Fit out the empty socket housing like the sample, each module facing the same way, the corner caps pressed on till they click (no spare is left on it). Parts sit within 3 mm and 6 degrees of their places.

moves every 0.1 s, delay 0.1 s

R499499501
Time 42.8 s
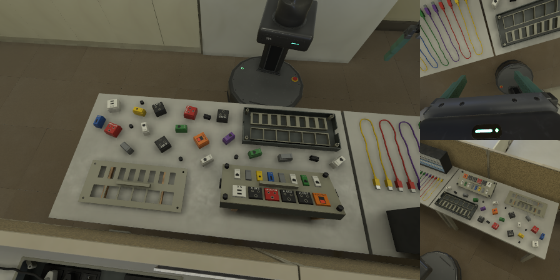C565 R637609360500600500404500528110e613521445

B501498501
B505492503
B511484505
B517476507
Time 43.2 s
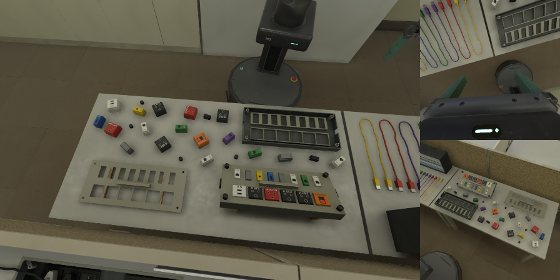C565 R636609360500600500404500528110e612521444

B522469510
B526463512
B530457514
B534452515
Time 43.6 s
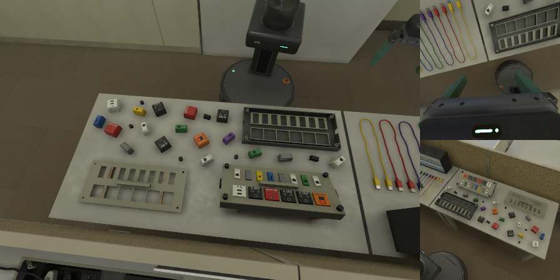C565 R624609355500600500403500525110e599521440

B537448517
B539445518
B540444518
B540444518
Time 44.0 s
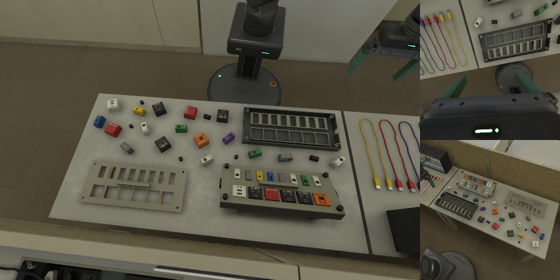C565 R605609348500600500402500520110e577521431

B540444518
B539446518
B537449517
B533452515
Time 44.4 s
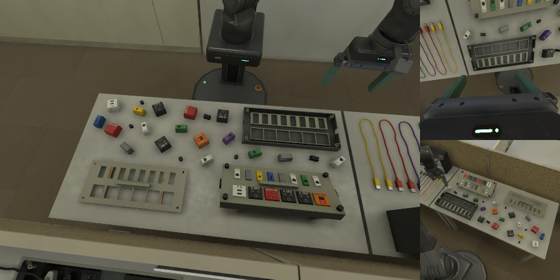C565 R586609338500600500401500515110e553521420

B530457514
B526463512
B521470510
B516477507
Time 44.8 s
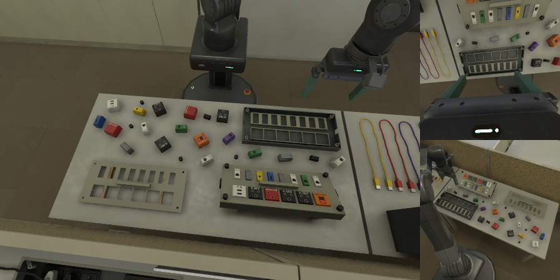C565 R572609331500600500401500511110e535521411

B511485505
B505492503
hold
hold
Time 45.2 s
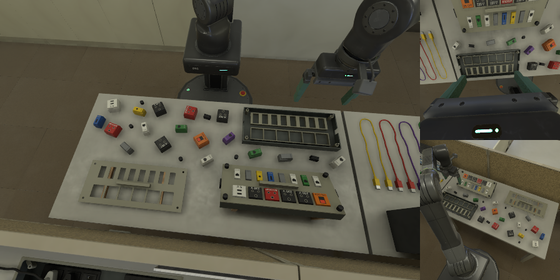C565 R567609329500600500400500509110e528521407

hold
hold
hold
hold
R493499501500499500460
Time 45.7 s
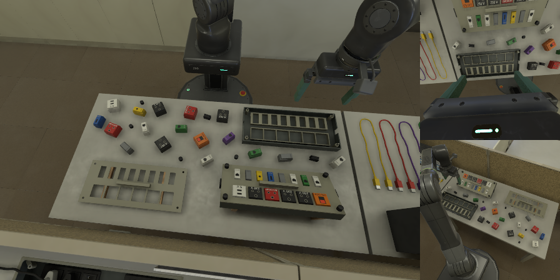C565 R568609329500600500400500509110e528521407

R484500501500497500460
R470502502500494500460
R458506503500491500500
R446518503500488500470
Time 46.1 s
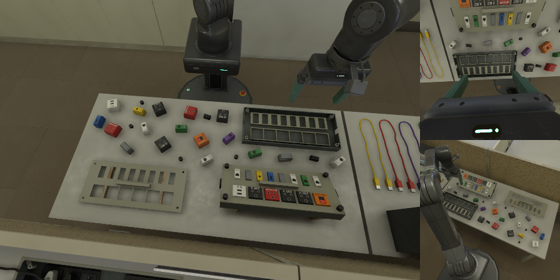C565 R561610329500600500400500505091e525520408

R439531502500486500500
R436541502500486500500
R435547503499486500500
R435550503499486500500
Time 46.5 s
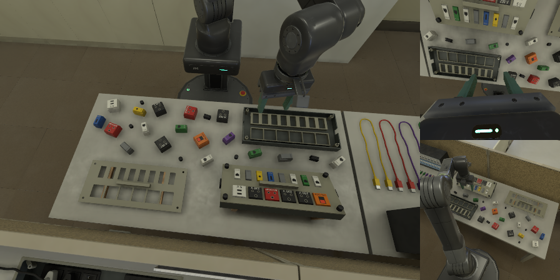C565 R536622329500600501401500485061e517518408

R436550502500486501500
R436550502500486501500
R437550502499486500500
R443548503499487500500
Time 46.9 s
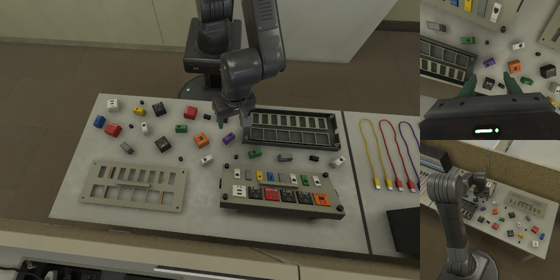C565 R509644330501600501406501465061e509522397

R452544502500489501500
R466533501500493501500
R479521501499496501500
R491509501499498501500
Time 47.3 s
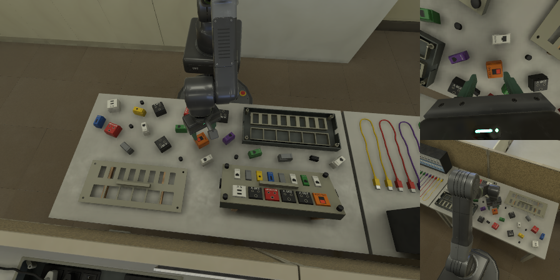C565 R488662330501600501413501450061e501529384

hold
hold
hold
hold
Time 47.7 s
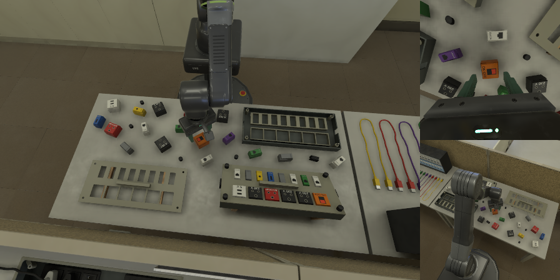C565 R486665331500600500414500449061e500531382

hold
R500499501
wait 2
R501500499
R502503497500499500500
R502513497
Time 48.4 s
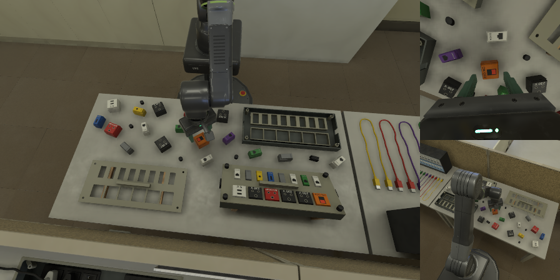C565 R486665330500600500414500449061e500531382

R500521499
R500521501
R500516502
R500509502
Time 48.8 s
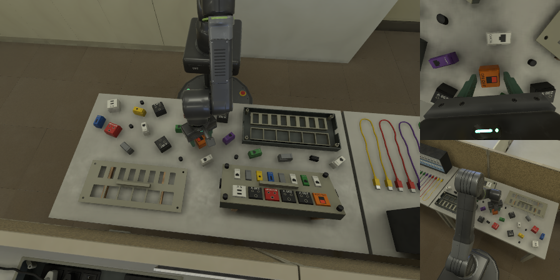C565 R487673329500600500415500448061e501535377

hold
hold
hold
R500499500500500500471
hold
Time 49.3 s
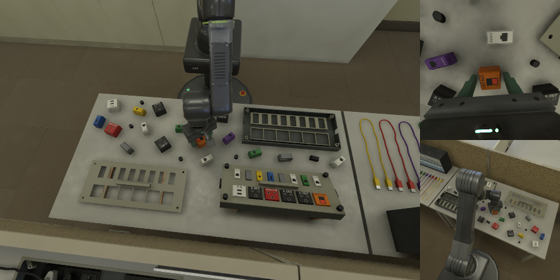C565 R487674330500600500415500448061e501536375

hold
hold
hold
hold
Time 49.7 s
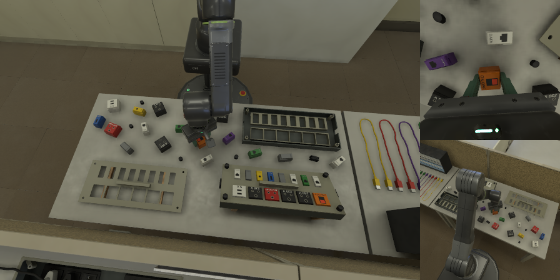C565 R487674329500600500415500448044e501536375

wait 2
R500495501
R500488501
R501477501
R502467501
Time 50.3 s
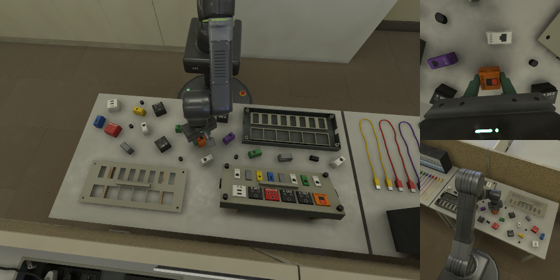C565 R487672330500600500415500448044e501535377

R510467501500497500500
R523477501500494500500
R539489500500491500500
R553496501500488500500
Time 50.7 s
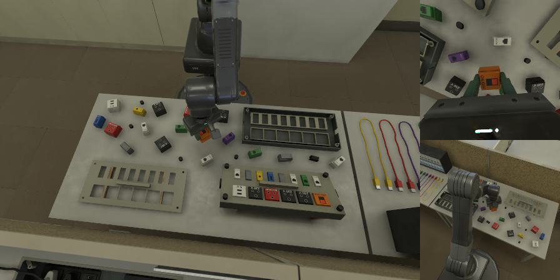C565 R491660330500600500417500444044e503528386

R563499501500486500500
R567499502500484500500
R568499501500484499500
R569499501500484499500
